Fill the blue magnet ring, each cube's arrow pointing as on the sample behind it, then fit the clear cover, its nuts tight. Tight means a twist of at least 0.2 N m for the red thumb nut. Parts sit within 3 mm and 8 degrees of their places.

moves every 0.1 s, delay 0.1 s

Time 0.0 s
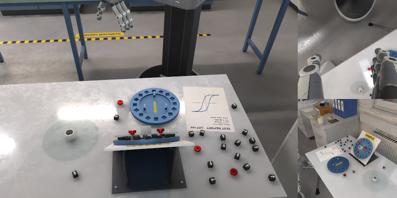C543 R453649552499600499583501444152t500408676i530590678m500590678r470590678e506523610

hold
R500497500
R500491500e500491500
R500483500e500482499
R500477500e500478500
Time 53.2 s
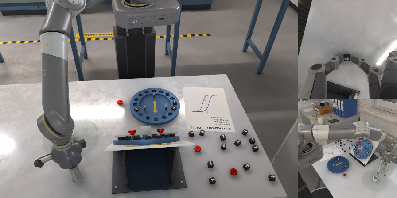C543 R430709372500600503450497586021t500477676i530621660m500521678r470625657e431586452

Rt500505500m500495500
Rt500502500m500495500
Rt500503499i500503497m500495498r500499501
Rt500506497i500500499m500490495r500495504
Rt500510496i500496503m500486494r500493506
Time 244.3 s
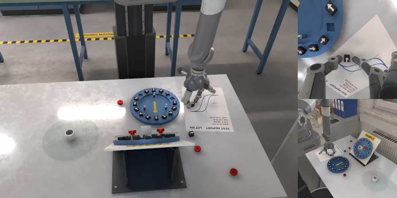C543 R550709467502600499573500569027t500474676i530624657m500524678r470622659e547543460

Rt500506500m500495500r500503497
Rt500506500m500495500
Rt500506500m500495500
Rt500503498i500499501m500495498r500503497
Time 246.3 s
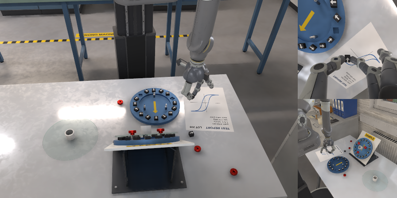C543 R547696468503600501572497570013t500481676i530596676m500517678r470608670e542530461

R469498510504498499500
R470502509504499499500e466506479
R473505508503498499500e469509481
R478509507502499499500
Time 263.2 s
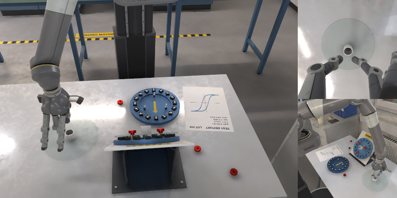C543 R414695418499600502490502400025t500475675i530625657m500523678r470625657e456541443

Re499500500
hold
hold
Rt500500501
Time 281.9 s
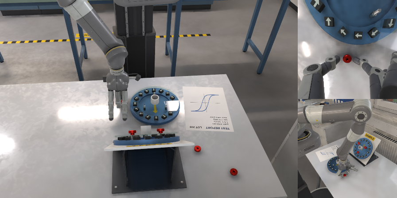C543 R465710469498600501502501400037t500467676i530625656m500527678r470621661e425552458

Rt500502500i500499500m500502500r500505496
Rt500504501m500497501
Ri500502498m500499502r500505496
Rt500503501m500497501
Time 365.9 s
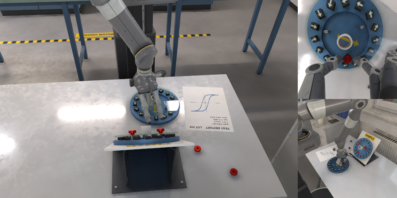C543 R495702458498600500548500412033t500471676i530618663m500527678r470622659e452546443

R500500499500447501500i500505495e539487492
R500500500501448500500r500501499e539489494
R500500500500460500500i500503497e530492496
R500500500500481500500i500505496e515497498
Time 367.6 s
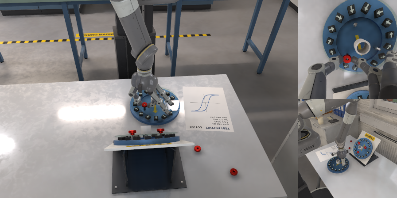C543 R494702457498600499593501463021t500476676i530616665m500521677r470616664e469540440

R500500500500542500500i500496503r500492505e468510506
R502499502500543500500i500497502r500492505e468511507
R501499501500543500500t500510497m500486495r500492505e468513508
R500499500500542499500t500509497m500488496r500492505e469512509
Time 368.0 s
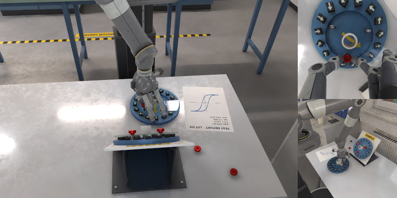C543 R495702457497600500551501414021t500476676i530609669m500521678r470606670e455545442

R499500500500542500500t500508497m500489496r500493504e471513510
R500500500500543500500t500507498m500490497e472514511
R501499500499533500500t500506498i500499500m500492497e479511509
R500500500499515500500m500491497
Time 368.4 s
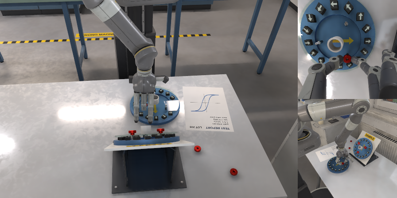C543 R495702457498600502488502401022t500476676i530608670m500521678r470598675e443550447

Ri500498501r500499500
R500500500500500500500i500495503
hold
Rt500503499i500498501m500495499
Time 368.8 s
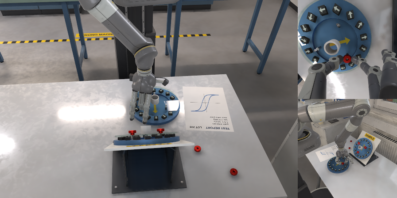C543 R495702457498600501474501403022t500476676i530605672m500521678r470596676e440552448

Rt500499500i500503498m500499500
Rt500498500m500502500
Rt500497500m500503500
Rt500496500m500504500
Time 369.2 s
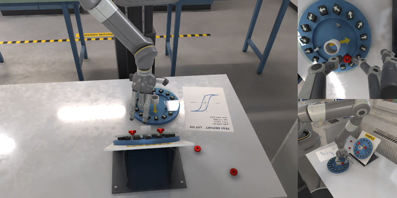C543 R495702457498600501475501403024t500475676i530605672m500522678r470597676e440552448

Rt500496500m500504500
Ri500507495r500511494
Ri500513491r500519489
Ri500514490r500520488
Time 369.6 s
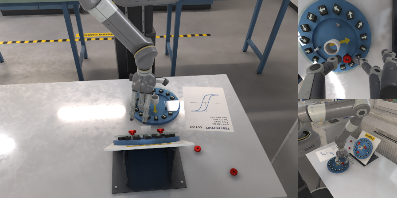C543 R495702457498600501475501403032t500471676i530607670m500526678r470598675e440552448

Ri500512491r500516489
R500500500500490500500i500507494r500510492
R500500500500473500500i500504496r500507494e516491493
R500500500500461500500e523488491
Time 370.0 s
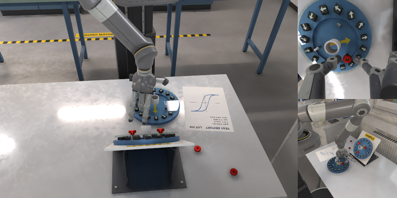C543 R495702457498600501480501402034t500470676i530623659m500527678r470620661e441551447

R500500500500457500500i500504496e527486490
R501500500500457500500i500503497e529487491
R501500500500457500500i500503497e530488492
R501500501501467500500i500503497e524491494
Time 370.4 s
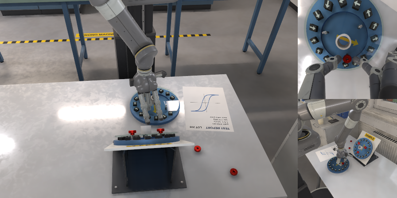C543 R495702457498600500542500409034t500470676i530620661m500527678r470625657e452546443

R500500499500485501500i500503497
Ri500506494
hold
hold
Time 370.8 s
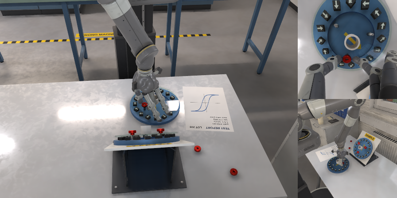C543 R495702457498600499567501426033t500470676i530618663m500527678r470625657e459544442

Rt500506500m500495500
hold
Rm500495500
Rt500502500m500495500
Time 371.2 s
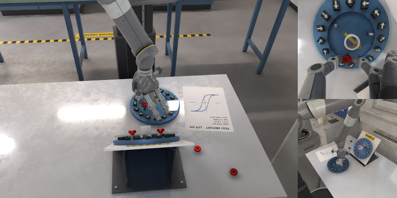C543 R495702458498600499567501426026t500474676i530619662m500523678r470625657e459544442

R500500500t500500499m500495500
Rt500502499m500498499
Rt500513496i500504497m500484494r500498502
Rt500523491i500501500m500469485r500495505
Rt500529487i500496503m500460478r500491507
R500499500500501500500i500491507m500460478r500491507
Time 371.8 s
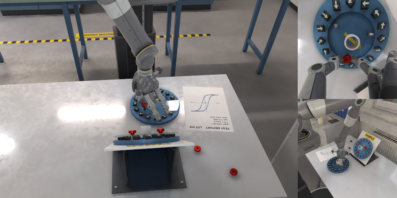C543 R495702458498600499567501426020t500476676i530621661m500520678r470623659e459544442

R501499500500503500500t500528487i500491506m500460478r500492506
R501499500500504500500i500495503r500492505
R500498500500504500500i500498501r500492505
R500499500500504500500r500492505
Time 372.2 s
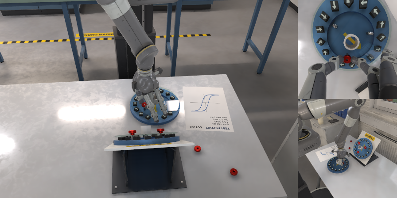C543 R495702458498600499564501423019t500477675i530607671m500520677r470612667e458544442

R500499500500505500500r500492505
R500498500501505500500r500492505
R500499500501505500500r500493504
R500499500500505500500
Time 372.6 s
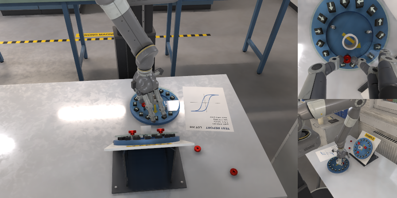C543 R495702458498600500559501419019t500477675i530603673m500520677r470602673e457544442

R500499500500505500500
R500499500500504500500
hold
hold
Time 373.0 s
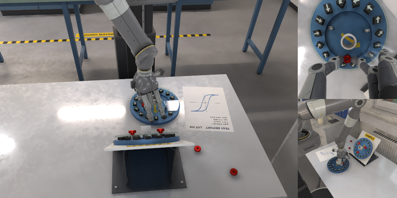C543 R495702458498600500554501416019t500477675i530603673m500520677r470598675e456545442

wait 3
R500498500
hold
hold
R500498500500504500500
R500498500500506500500
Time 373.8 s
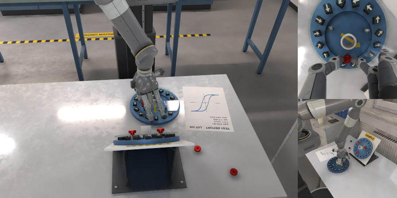C543 R495702457498600500554501416019t500477675i530603673m500520678r470598675e456545442

R500498500500506500500e494501502
R500498500500506500500e493501502
R500499500500507500500
R500499500500507500500
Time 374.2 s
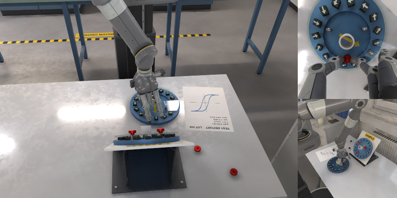C543 R495702457498600500546501411019t500477675i530603673m500520678r470598675e453545443

R500498500500507500500
R500498500500506500500
R500499500500504500500
hold
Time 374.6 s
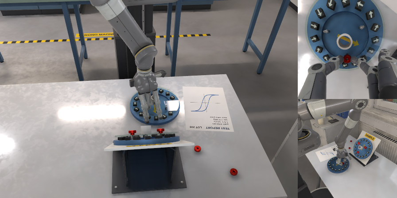C543 R495702457498600500539501408019t500477675i530603673m500520678r470598675e452546443

hold
R500498500501504500500
R500498500501507500500
R500498500500508501500
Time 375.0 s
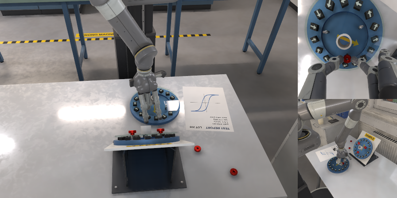C543 R495702457499600501536501407019t500477675i530603673m500520678r470598675e451546444

R500498500500508501500
R500499500500508500500e492502503
R500498500500508500500
R500498500500508500500
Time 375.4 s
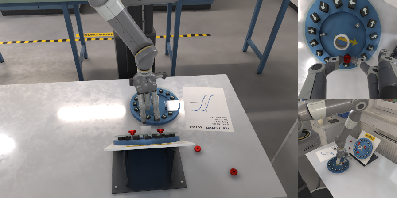C543 R495702457498600501526501403019t500477675i530603673m500520678r470598675e450547444

R500499500500508500500
R500499500500508500500
R500499500500507500500
R500499499500505500500
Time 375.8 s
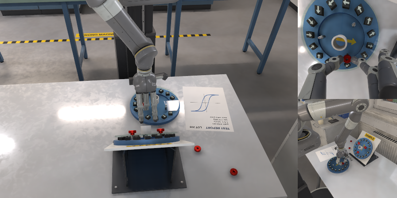C543 R495702457498600501516501401020t500477675i530603673m500520678r470598675e448548445

hold
hold
R499499500500505500500
R499499500500508500500
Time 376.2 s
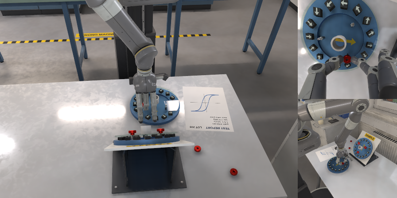C543 R495702457498600501513501401020t500477675i530603673m500520678r470598675e447548445

R498499500500509500500e493502503
R497499500500509501500e493502503
R497499500500509501500e494502502
R497499500500509500500e494501502
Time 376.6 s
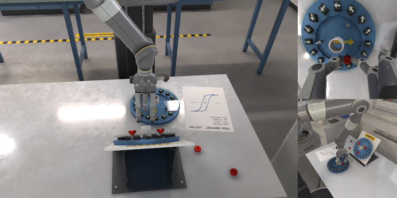C543 R496702457499600501500501400019t500478675i530603673m500520678r470598675e445550446

R496499500500509500500e494501503
R496499500500509501500e494501503
R496499500500509501500e494501503
R497499500500508500500e494501503
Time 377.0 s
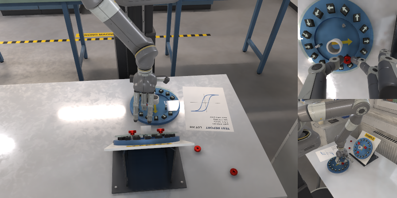C543 R496702457499600501488501401019t500478675i530603673m500520678r470598675e443551447

R497499500500505500500e496501502
Re498500501
hold
hold
